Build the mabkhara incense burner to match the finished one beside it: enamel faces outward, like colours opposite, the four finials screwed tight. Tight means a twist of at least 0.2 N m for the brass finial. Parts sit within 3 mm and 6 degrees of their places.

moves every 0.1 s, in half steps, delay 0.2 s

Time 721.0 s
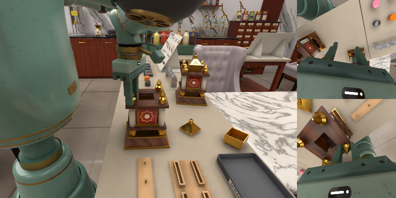C526 R489556357501600499450500413025e502491288 L497536442500600499552501586054e441484488

R498500499500546500500
R498500499500530500500
R498500499500526500500
R498500499500526500500
R498500499500526500500
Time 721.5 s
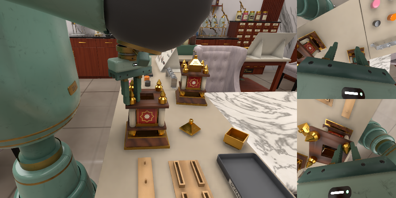C526 R489556357500600499419500442026e501495287 L497536442500600499552501586054e441484488

R498500499500526500500
R498500499500526500500
R500500500500526500500
R500500500500538500500
R500500500500560500500
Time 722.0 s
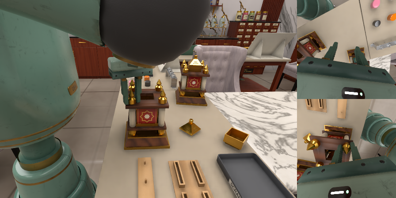C526 R489556357500600499407500464026e500498286 L497536442500600499552501585054e441484488

R500500500500574500500
R500500500498558499500
R500500500500528500500
R499500502500508500500
hold
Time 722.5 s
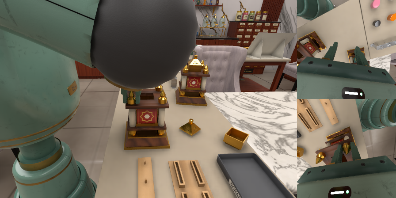C526 R489556357500600499401500512026e498503286 L497536442500600499552501585054e441484488

hold
R500500500500500500515
R500500500500500500514
hold
hold
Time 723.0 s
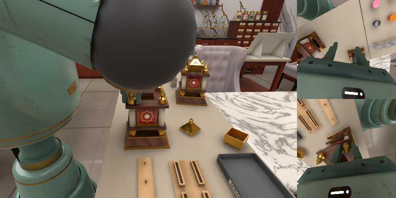C526 R489556357500600499401500513040e498503286 L497536442500600499552501586054e441484488

hold
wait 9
R498498499500486500500
R498498499500462500500
R500500500500446500500
R499500502500440500500
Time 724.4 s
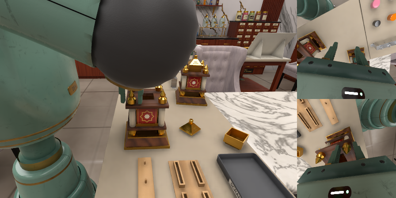C526 R488556357500600499400500499040e499501286 L497536442500600499552501585054e441484488

R497498501500438500500
R500498500500440500500
R500500500499442502500
R500500500499442502500
R500498500500440500500
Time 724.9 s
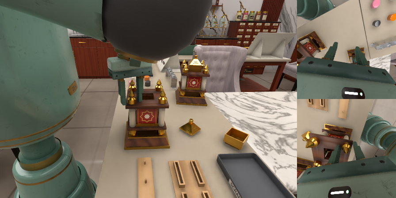C526 R489556357500600498417499444040e501495287 L497536442500600499552501585054e441484488

R497498501502440501500
R498498499502440501500
R500500500500440500500
R500500500500440500500
R500498500500440500500
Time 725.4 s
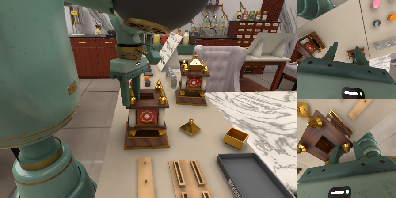C526 R489556357501600499462499408040e502490288 L497536442500600499552501585054e441484488

R500498500500440500500
R500498500500442500500
R498500499499442502500
R498500499499440502500
R500498500500440500500
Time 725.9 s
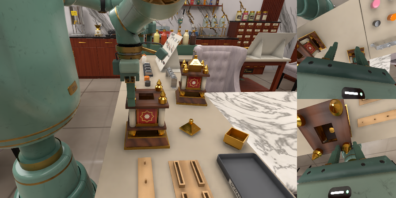C526 R489556358501600499519499402040e503484290 L497536442500600499552501585054e441484488

R500498500500442500500
R500500500500440500500
R500498500502440501500
R500498500502440501500
R498500499500440500500
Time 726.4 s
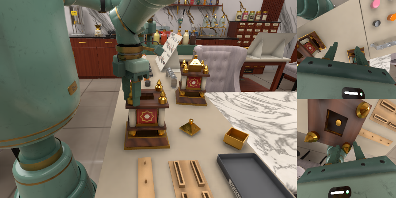C526 R489556358501600499570499428040e503478291 L497536442500600499552501585054e441484488

R498500499500440500500
R500498500499440502500
R501498498500442500500
R500500500500454500500
R500500500500478500500
